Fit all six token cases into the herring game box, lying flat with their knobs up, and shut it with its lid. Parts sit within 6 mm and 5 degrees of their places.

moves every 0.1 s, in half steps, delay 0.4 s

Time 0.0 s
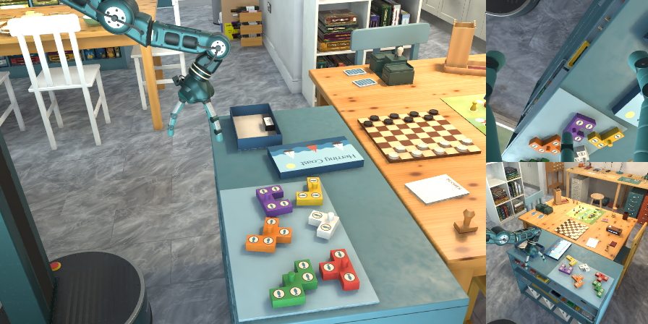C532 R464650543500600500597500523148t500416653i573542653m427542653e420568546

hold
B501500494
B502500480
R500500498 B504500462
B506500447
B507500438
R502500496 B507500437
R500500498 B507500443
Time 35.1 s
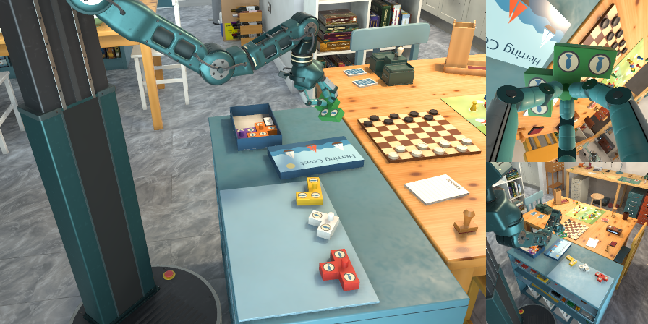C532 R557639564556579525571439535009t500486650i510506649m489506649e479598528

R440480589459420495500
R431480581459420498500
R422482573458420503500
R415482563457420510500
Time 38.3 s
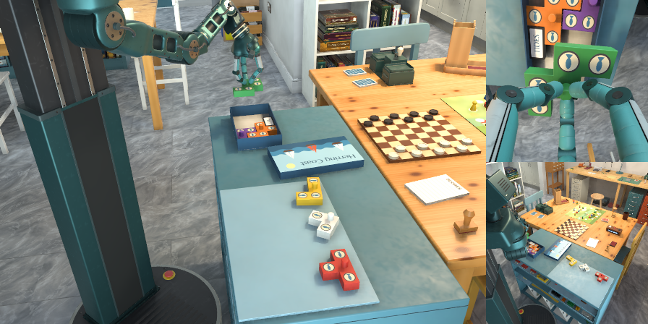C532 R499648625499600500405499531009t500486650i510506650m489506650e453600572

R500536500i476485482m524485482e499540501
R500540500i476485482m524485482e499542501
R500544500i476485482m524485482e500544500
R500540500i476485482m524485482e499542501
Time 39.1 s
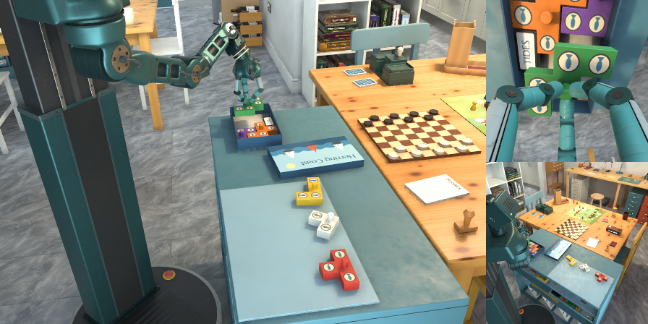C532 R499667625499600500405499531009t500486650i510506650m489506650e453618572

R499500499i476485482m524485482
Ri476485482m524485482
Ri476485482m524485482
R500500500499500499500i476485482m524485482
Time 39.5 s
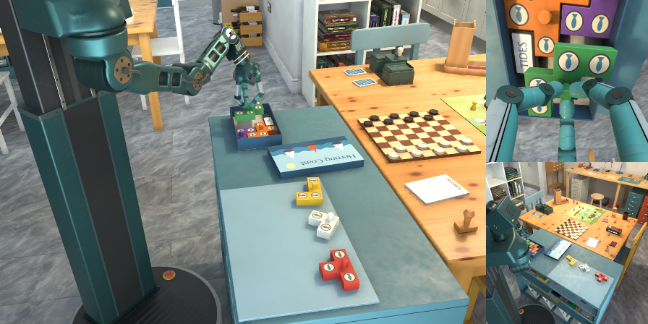C532 R499670625500600500405500531009t500486650i510506650m489506650e453624572

R500502497498502496500i476485482m524485482
R500504497498502493500i476485482m524485482
R500512497i476485482m524485482
R497518500i476485482m524485482
R496524499i476485482m524485482
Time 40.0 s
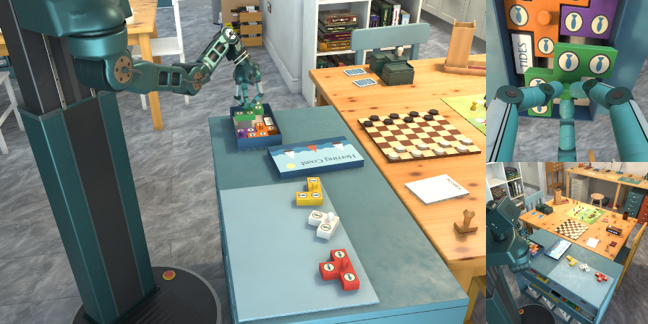C532 R499670625500600500405500531009t500486650i510506650m489506650e453624572

R493526499i476485482m524485482
R496526499i476485482m524485482
R497520500i477485482m524485482
R500510500i477484482m524485482
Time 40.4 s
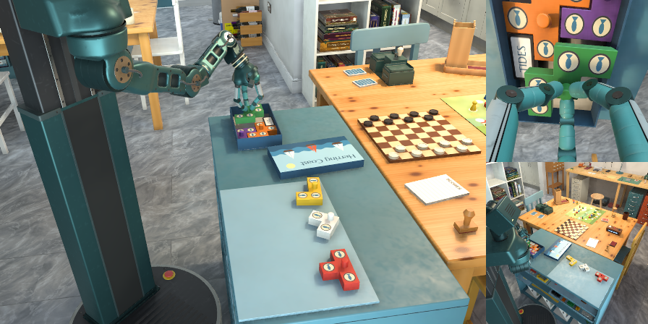C532 R499673625503600499405503532009t500486650i510506650m489506650e452625572

Ri477484482m524485482
Ri477484482m524485482
Ri477484482m524485482
R500500500i477484482m524485482
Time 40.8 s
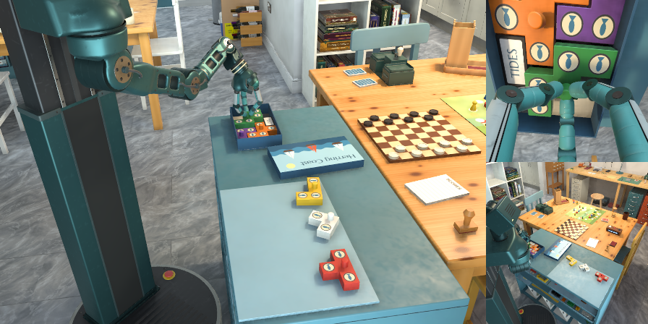C532 R498678625503600499405503532009t500486650i510506650m489506650e451627572

R500510500i477484482m524485482
R500518500i477484482m524485482
R501518496i477484482m524485482
R504512496i477484482m524485482
R504508496i477484482m524485482
Ri477484482m524485482
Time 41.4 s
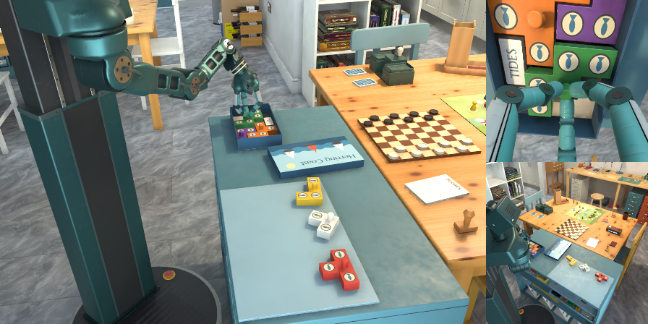C532 R498679625503600499405503532009t500486650i510506650m489506650e451627572

Ri477484482m524485482
Ri477484482m524485482
R500500500i477484482m524485482
Ri477484482m524485482
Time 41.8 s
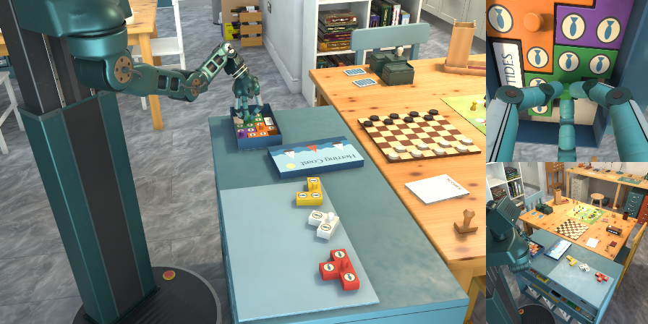C532 R498682624503600499405503532009t500486650i510506650m489506650e451628571

Rt500516491i483488488m517489488
Rt500505498i495496497m505497497
Rt500499500i501500500m499500500
Rt500499500
R500502500t500498500i501501500m499501500
Rt500498500i501501500m498501500
Rt500496500i503502500m497502500
Rt500497500
Rt500499500i503502500m498501500
Rt500498501i504502501m496502501
R499496499t500497501i505503502m496502502
R499478499m496502502
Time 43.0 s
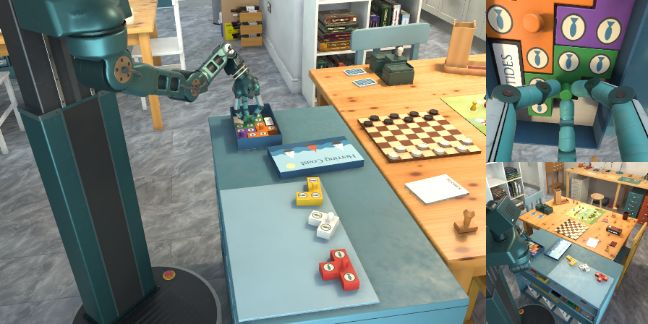C532 R498682624503600499405503532017t500482651i513508650m486508650e451628571

R507460495t500497501i503502501m497502501
R530458481500502500500i502501501
R559468461500506500500
R584484438500510500500
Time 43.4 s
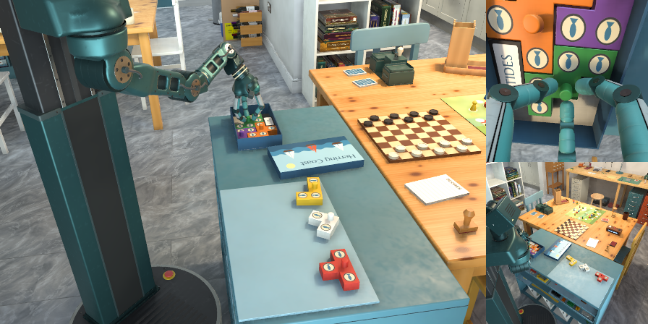C532 R498682624503600499405503532026t500478652i518511651m482511651e451628571

R596496422500510500500
R595502413500510500500
R592502411500510500500
R587500408500510500500
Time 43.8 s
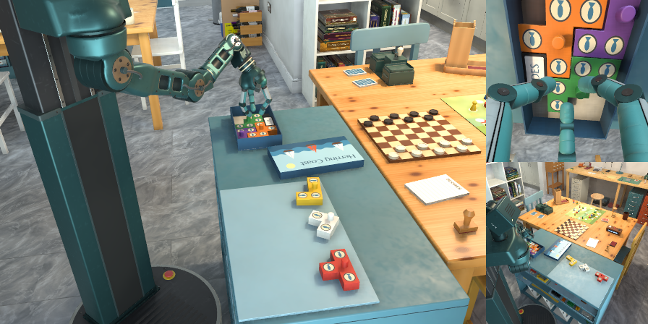C532 R507674618503600499406503534031t500476652i521512652m479512652e455628569

R583498403500510500500
R580500397500510500500
R577502392500510500500
R568502390500510500500
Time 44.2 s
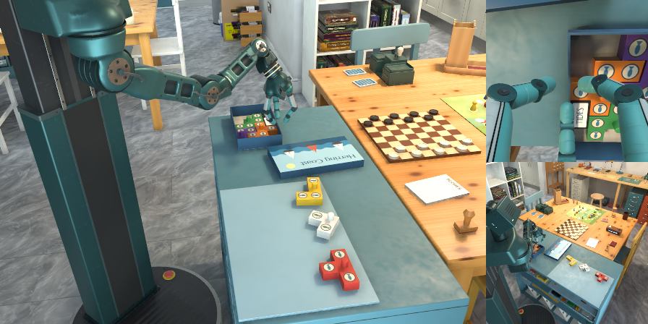C532 R527674599502600499409502542031t500476652i521512653m479512652e466630560

R560500387500512500500
R554498390500512500500
R551498391500510500500
R546500388500510500500
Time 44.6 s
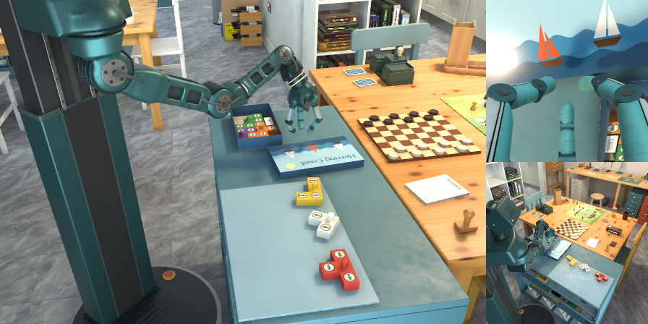C532 R544674577501600499412502548031t500476652i521512653m479512652e476631549

R540500383500510500500
R534498378500510500500
R528496375500512500500
R525498375500512500500
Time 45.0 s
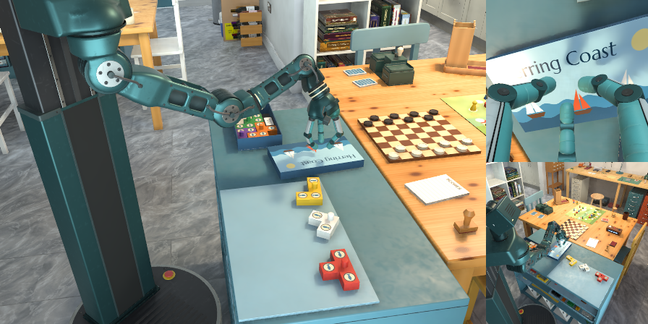C532 R556674553501600499417501555031t500476652i521512653m479512652e483632537

R521500374499510499500
R512500375500510500500
R505498374500510500500
R501496372500510500500
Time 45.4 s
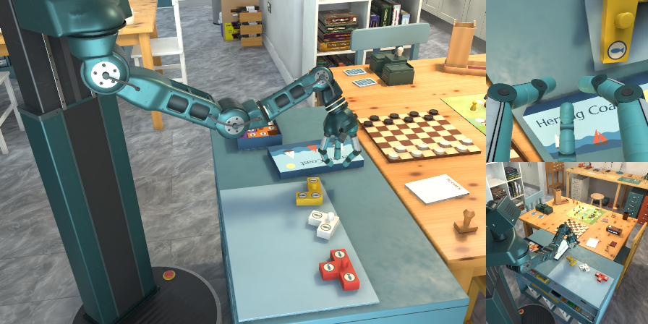C532 R563674527500600500421501562031t500476652i521512653m479512652e487634523

R495498373500510500500
R487498373500512500500
R478500377500512500500
R469502379500510500500
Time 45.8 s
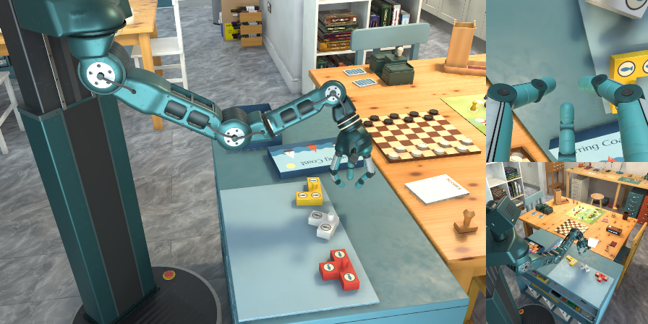C532 R566674500500600500426500567031t500476652i521512653m479512652e489635510

R463504379500510500500
R460504379500510500500
R462502383499510499500
R463502400499510499500
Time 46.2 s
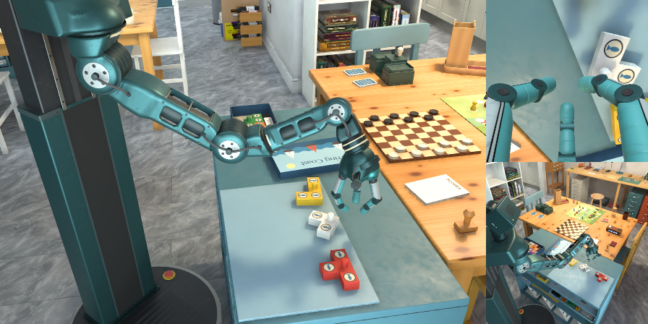C532 R563673473500600500432500573031t500476652i521512653m479512652e489636495

R467504423499508501500
R477506448
R487506467500502500500
hold
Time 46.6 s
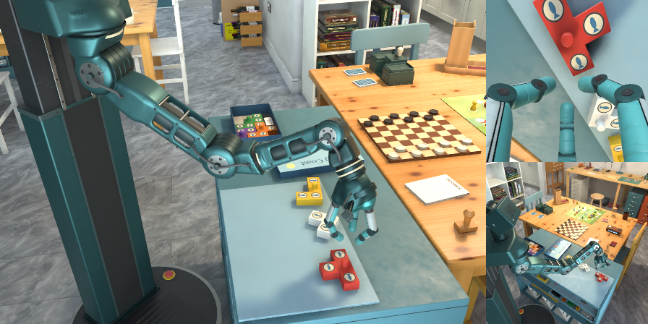C532 R554674447501600500438500578031t500476652i521512653m479512652e484638482

R497500497
hold
R500500500
R501504499
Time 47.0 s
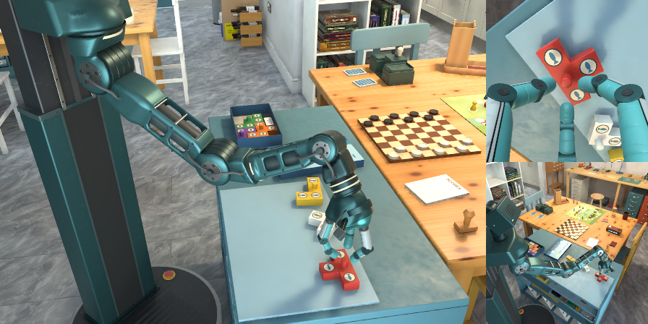C532 R550675437500600500440500580031t500476652i521512653m479512652e482638476

R503514497
R501524496t500503500i498499500m502499500
R501530499t500503499i495497498m504498499
R500528503t500510496i487492494m512493495
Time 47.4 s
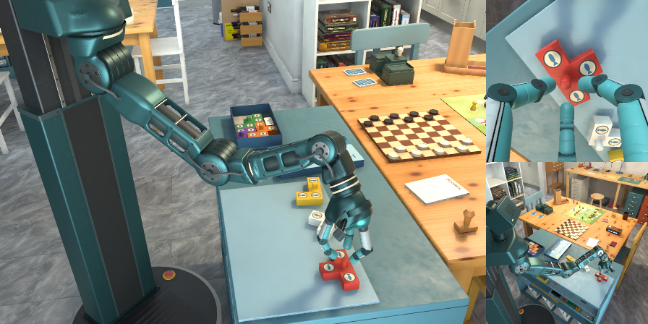C532 R550675437500600500440500580031t500476652i521512653m479512652e481638476

R500516503t500502499i497499499m502499499
Rt500507498i493496497m507496497
Rt500496502i506504503m495503503
Rt500498502i502501503m498501503
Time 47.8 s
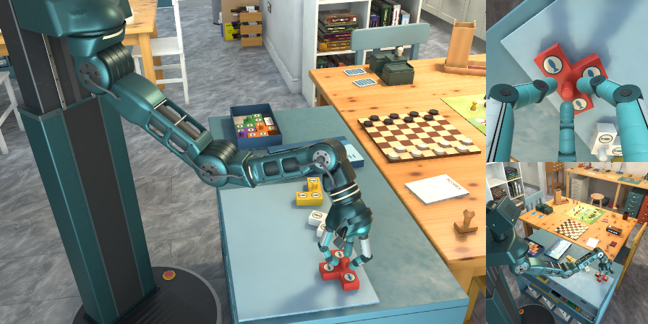C532 R550681437500600500440500580026t500479652i518510652m482511652e481639476

Ri503502502m496502502
Rt500509496i488493494m512493494
Rt500521490i475486484m525486484
Rt500503501i498499501m502499501
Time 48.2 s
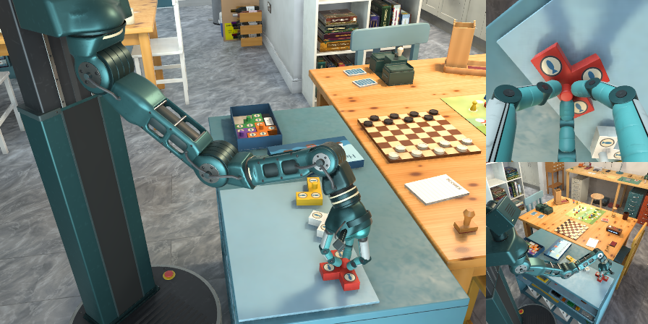C532 R550682437500600500440500580018t500482651i514508650m485509651e481640476

Rt500502500i497498499m503498499
Rt500511494i485491491m515491491
Rt500521486i473485479m527485479
Rt500521486i474485479m527485479
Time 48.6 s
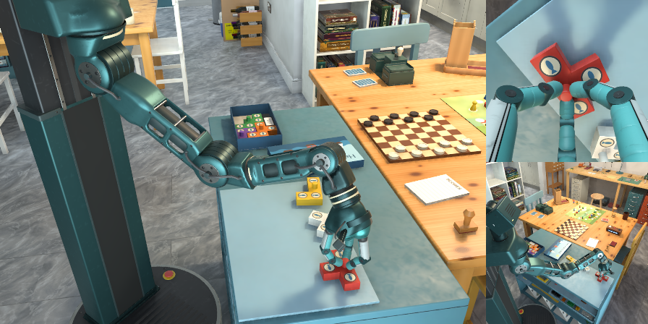C532 R550682437500600500440500580010t500486650i511506650m488507650e480640476

hold
hold
R500496500t500520488
R500478500
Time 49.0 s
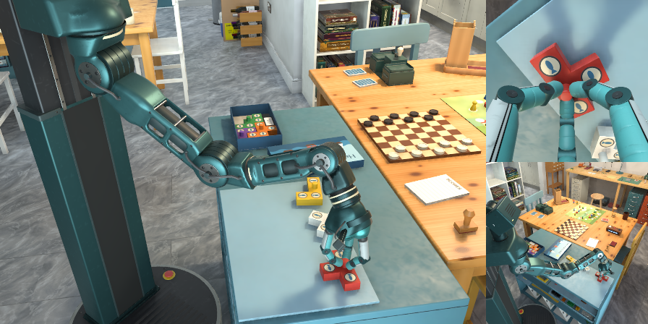C532 R550682437500600500440500580009t500486650i510506650m489507650e480640476

R500456500500502500500
R503432508500508500500
R506420524500516500500
R508440566500540500500
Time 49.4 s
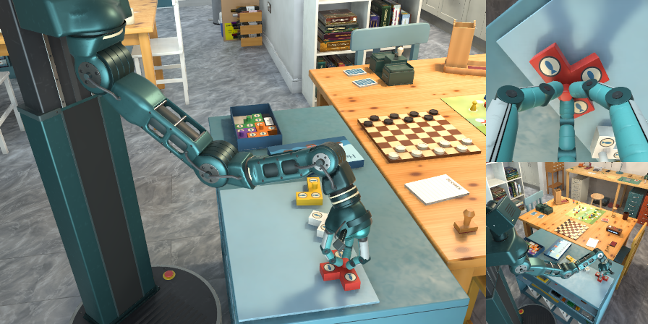C532 R550681437500600500440500580009t500486650i510506650m489506650e481640476

R511470606500566500500
R513488627500576497500
R519496629501572490500
R540498621504564474500
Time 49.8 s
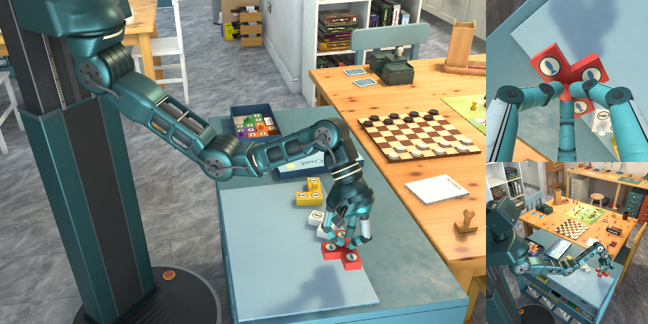C532 R551667440501600500448500586009t500486650i510506650m489506650e484636477

R563498610506556460500
R574492603511548454500
R574490603518542452500
R565488608524540455500
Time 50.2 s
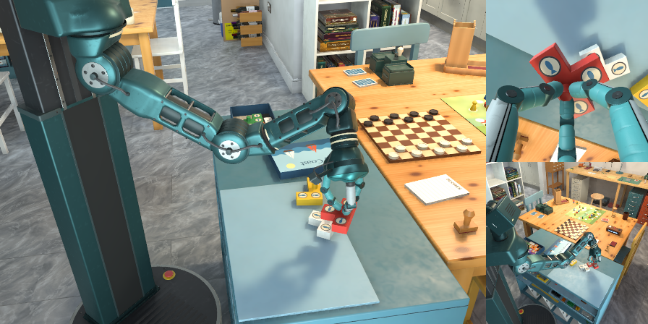C532 R555665467507600499498501600009t500486650i510506650m489506650e490633491

R552488613529536461500
R538490620533534468500
R527492623538532472500
R516494627540530479500
